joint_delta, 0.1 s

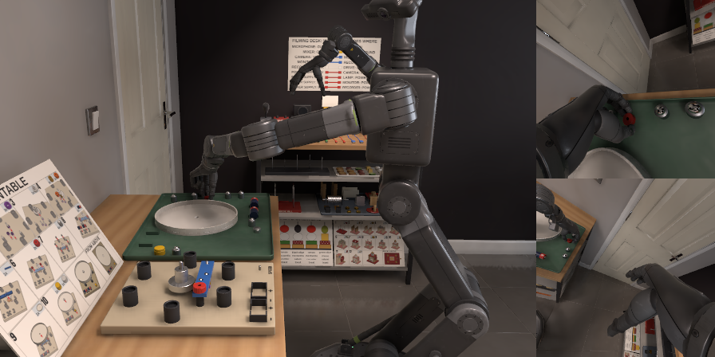R joints 78 87 -35 135 -88 96 -133, 306 -331 353, 0 0 -100, 100 0 0, 96, tips 15 -12 123, 21 106 124, 4 106 125, -13 107 122, -28 104 102. L joints 74 10 -94 58 72 -40 12, 595 -35 19, 0 0 -100, -74 67 0, 21, tips 14 -28 125, 24 -64 126, 7 -64 126, -10 -40 66, -21 -39 60. Torso joints 360. Base. Camera 40 1368 524, 23 -93 -28, -97 -24 1

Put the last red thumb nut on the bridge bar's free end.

R500500500499500500500500 L498500499498499503500484t501498500i500504500m500500499r500500500l500500500 B500500500
